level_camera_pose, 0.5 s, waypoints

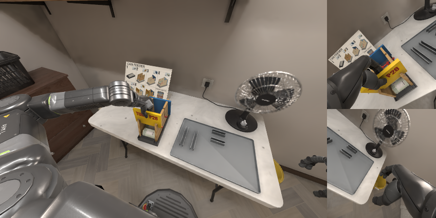R 472 412 86, 0 100 0, 41 0 91, 68, tips 15 5 125, 24 88 125, 7 88 126, -10 40 66, -22 39 60. L -88 424 380, 2 100 -2, -44 -1 -90, 7, tips 15 -34 125, 20 -57 126, 4 -55 125, -10 -40 66, -21 -39 60. Base. Head 20 43. Camera 646, -1 71 70, 100 1 0
R618603271500600500541500591068t500500500i500500500m500500500r500500500l500500500 L478606345502600498456499410007t500500500i500500500m500500500r500500500l500500500 B500500500 E500500

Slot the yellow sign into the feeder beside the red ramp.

R618603272500600500540500592069t500499500 L478609345502600498456499410000t499499500i500501500m500499500r500500499l501501500
